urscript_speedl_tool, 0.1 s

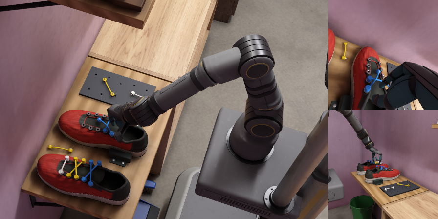R 12 1391 827, 4 100 -6, -61 7 79, 9, tips 13 26 105, 12 57 106, 6 37 62. Base. Camera 1515, 9 84 54, 99 -11 0

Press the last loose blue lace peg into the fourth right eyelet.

speedl(in_tool([0.000, 0.000, 0.000, 0.00, 0.00, 0.00]), a=5)
rq_move(232)
set_thumb([0.000, 0.000, 0.000])
set_index([0.000, 0.000, 0.000])
set_middle([0.000, 0.000, 0.000])
set_base([0.000, 0.000, 0.00])
